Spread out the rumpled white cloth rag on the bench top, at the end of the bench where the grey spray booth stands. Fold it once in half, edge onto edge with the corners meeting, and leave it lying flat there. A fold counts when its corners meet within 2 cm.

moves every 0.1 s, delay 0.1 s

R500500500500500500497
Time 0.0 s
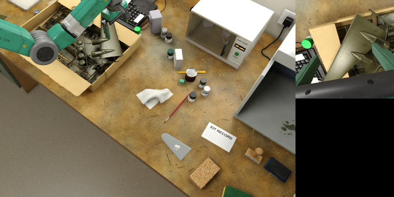C561 R472724461500600500440500420110e408694410

R501501497
R504502491500501500491
R508504480500502500500
R513505469500503500489
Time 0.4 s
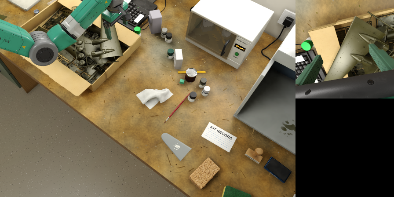C561 R473725459500600500439500420098e408694409

R516508458500505500500
R519509453500506500489
R520510450500506500500
R521510449500505500487
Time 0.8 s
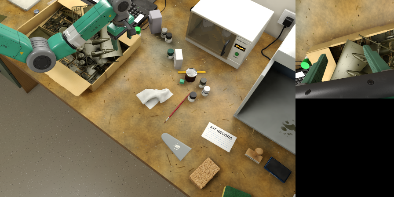C561 R481729439500600500433500425076e407696401

R520510448499505500500
R520510448499506500484
R521511449500507499500
R520514451500508499492
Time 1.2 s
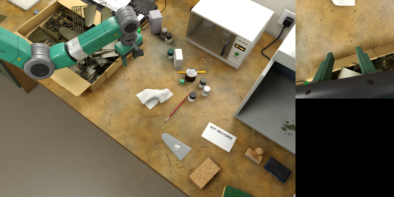C561 R489733419500600500428500431047e409695394

R519518452500507500500
R518522454499505500494
R517525457499504500500
R515526462500503499497
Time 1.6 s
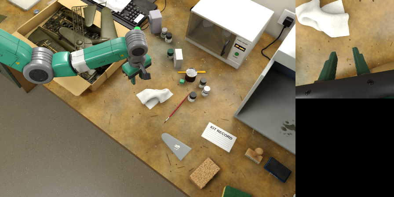C561 R496742400499600500422499437033e412693388

R512523471500503499500
R508516482
R504509491
hold
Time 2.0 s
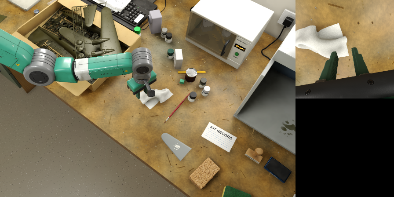C561 R500748391500600500421500439030e414691386

R500501499
hold
hold
R500504501
R500509501
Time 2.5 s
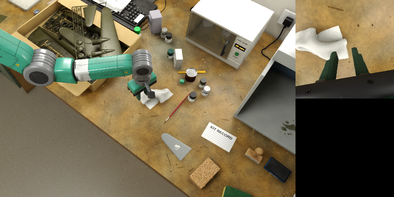C561 R500749391500600500421500439030e414691385

R499518501
R499524501
R499524501
R500520500
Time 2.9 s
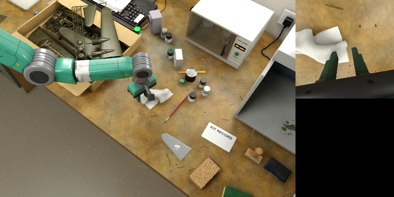C561 R500757391500600500421500439030e414691386

R500515500
R500511500
R500505500
hold
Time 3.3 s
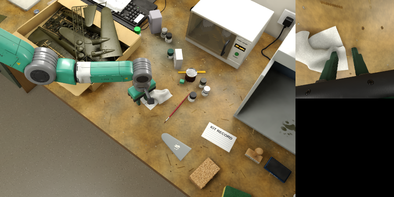C561 R500762391500600500421500439030e414690387

hold
hold
R500503501500501501493
R501502502500501501485
R502502503
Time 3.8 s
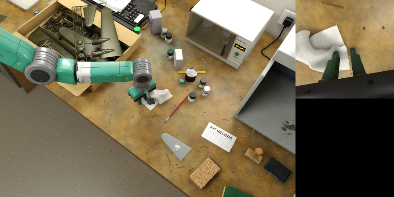C561 R501762391500600501420501440015e414690387

R501502502499500500493
R502502503
R502502502500500500495
R503502503
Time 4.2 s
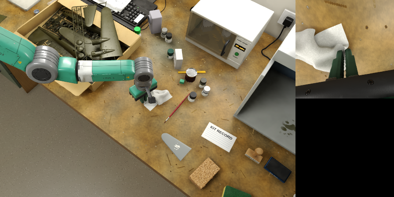C561 R501762392500600500420500440002e416689387

R502502503
R501501502
R500500501
R500495501
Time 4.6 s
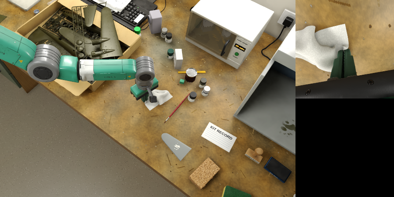C561 R502762393500600500420500440002e417688388

R501487502
R503474502
R504463502500499500500
R506455502500497501500
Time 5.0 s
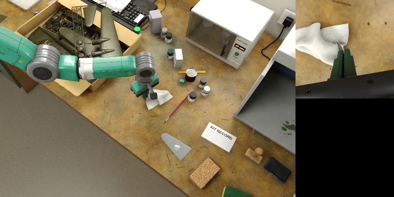C561 R503754394501600500420501440002e417688388

R507450501500494501500
R508446500500493501500
R506446498500492501500
R501448488500491501500
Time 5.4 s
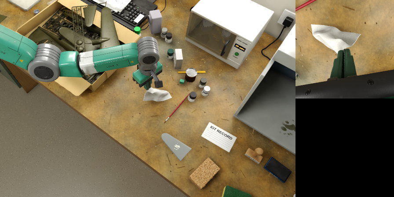C561 R506734394500600500425500434002e419685387

R494456476500490500500
R484471462500489500500e493504475
R478485454500489501500
R474493448500489501500
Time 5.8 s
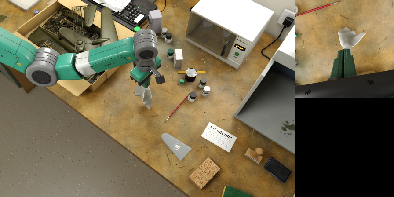C561 R502719383501600500435501424002e420684381

R474495448500490501500e480507460
R474497448499491501500e478501449
R474497448499491501500e476497448
R476497453501492501500e477497457
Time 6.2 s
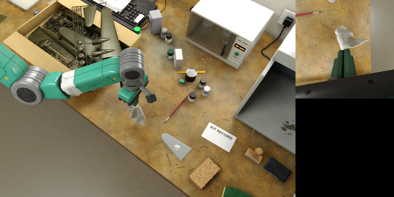C561 R491716360500600499447499415002e409687360

R478497458501493501500e480497466
R484498468500494500500e485498477
R489499479500496500500e490498487
Re496499494
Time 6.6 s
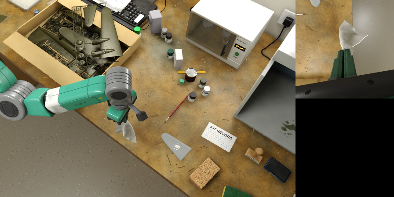C561 R484716347500600500454500411002e403686351

R499500497
R500500500
hold
hold
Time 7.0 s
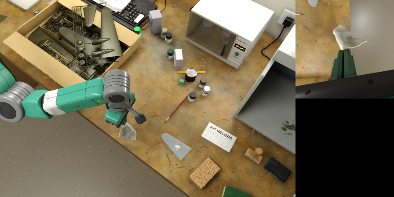C561 R484715346500600500455500411002e402686349

R501506501499500501500
R502514503
R503527506498499501500
R504537509496499501500
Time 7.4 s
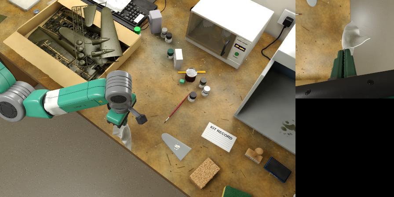C561 R484719347499600499455499411002e402686350

R508541516494500502500
R511538522493500503500
R514534527493500503500
R514530529494500503500
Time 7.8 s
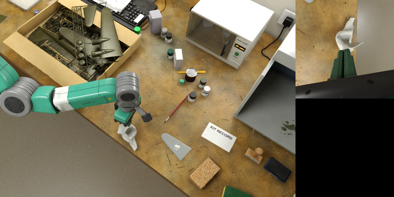C561 R488737355494599490455489411002e406688357

R516526530494500502500
R517522532494500502500
R517517533495500502500
R517513534496500502500
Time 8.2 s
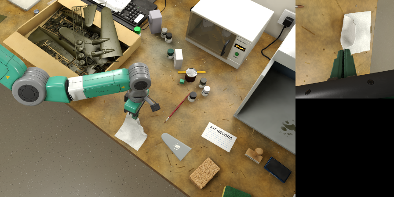C561 R495746368491598482456480413002e415685367

R517512533496499502500
R516514531496499502500
R511518522497500501500
R506522511
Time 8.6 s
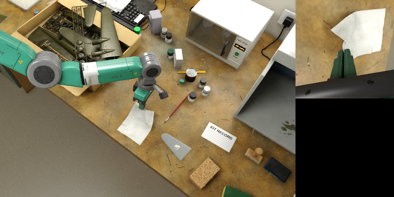C561 R501752379488597477457474414002e424678378

R502522504
R501517502
R500510500
hold
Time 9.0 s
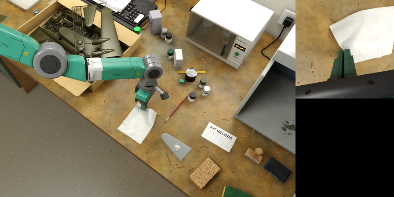C561 R501759380488597477456474414002e427676383

hold
hold
hold
R501498502500500500517
R502494504500500500525
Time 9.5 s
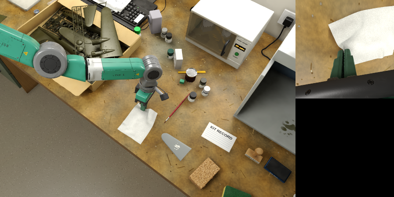C561 R501759380488597477456474414002e426676383

R504483507
R503474508501500500500
R496469502505500497500e483515473
R486471495510500495500
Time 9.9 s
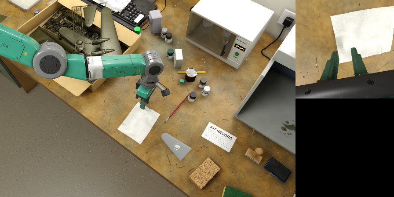C561 R503751383489597478456475413027e424678379

R478475487514500494500
R478477487514500494504
R482483488511500495500
R488489492507500497500
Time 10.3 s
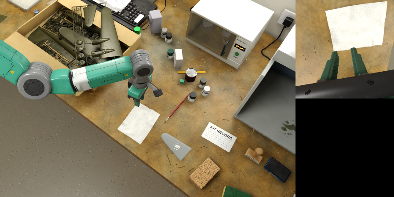C561 R496742380497600493455492411030e413687368

R495495497504500499497
hold
hold
hold
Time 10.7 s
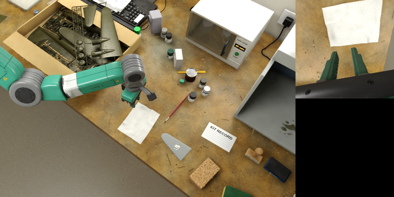C561 R493739378500600500455500411028e408690365

hold
R503504501500501500500
R508509502500502500500
R517516505500504500500
R525522507500506499500
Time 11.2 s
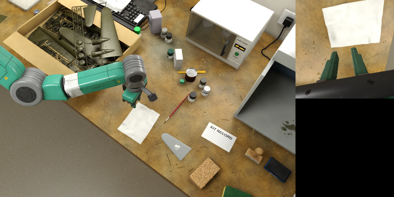C561 R495742378499600500453500412028e411688367

R528530509500506499500
R526535508500506499500
R518533505
R510529503
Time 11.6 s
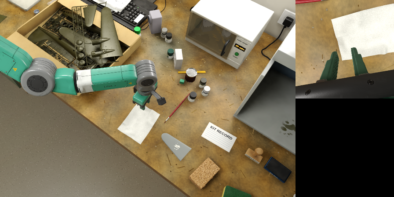C561 R504752381499600500447500415028e419682373

R504522501
R502514500
R501506499
R500503500
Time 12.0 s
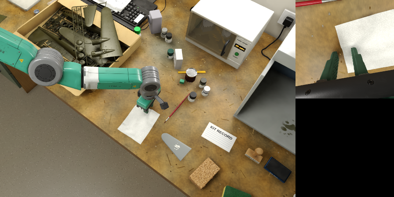C561 R507762382500600500446500416028e424678378

hold
hold
R499502499500500500493
R498502498500500500486
R497502497
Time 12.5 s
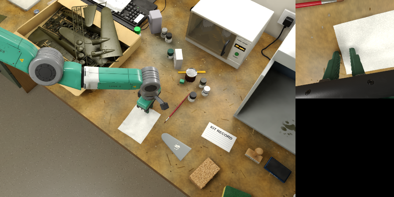C561 R507762381500600500446500416014e424678378

R496502497500500500493
R496502496
R497502497500500500495
R497502496
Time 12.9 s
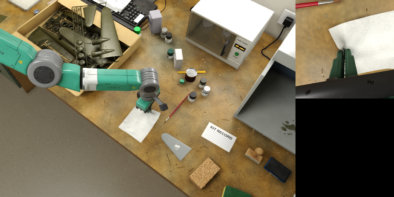C561 R506762380500600500446500416002e422680376

R497502497
R497501497
R497500498
R498496499501500500500
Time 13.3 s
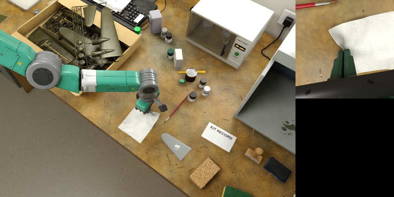C561 R505762379500600500446500416002e422680376

R499490499502500500500
R498482496503500499500
R495476492503500498500
R490477486504500497500
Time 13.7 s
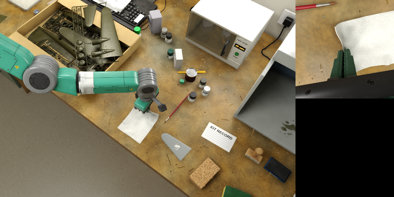C561 R504755378502600503446504416002e418684371

R487480480505500497500
R484486476506500497500e477513479
R484489476505500497500
R487493480504500498500
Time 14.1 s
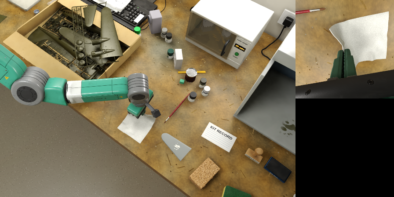C561 R499748369507599510446512416002e408689363

R492496488
R497498494501500500500
R499499498
hold
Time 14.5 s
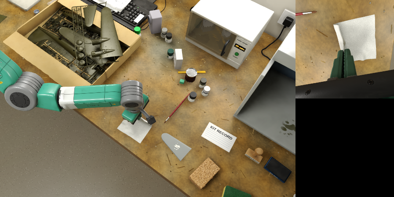C561 R496747365508599512446514417002e405691362

hold
hold
R497503497501500499500
R493506492503499498500
R488511485505499497500
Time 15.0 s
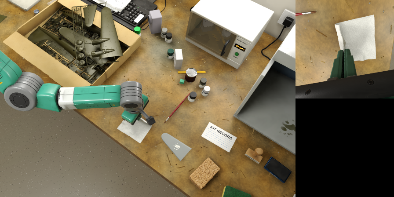C561 R495748364509599514447516417002e404692361

R487515481507499496500
R486519481506499496500
R488519484
R491517488501500499500
